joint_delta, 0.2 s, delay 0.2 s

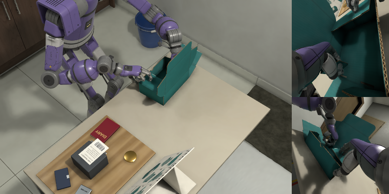R joints 26 31 -23 130 23 -48 8, 458 -69 882, 40 25 -88, 74 48 47, 66, tips 15 7 124, 24 88 126, 6 86 125, -10 41 66. L joints 61 26 -36 94 42 -70 -21, 566 98 832, 14 14 -98, -60 80 2, 0, tips 16 -35 107, 20 -49 106, 7 -46 60, -10 -43 55. Torso joints 426. Base. Camera 1220 -1008 2246, -39 49 -78, 80 60 -3

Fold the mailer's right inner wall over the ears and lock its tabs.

R636663401399850639305498t500500500i500496499m501500500r500500500 L500496498484505504494500t504481489i503512490m500501503r500500500
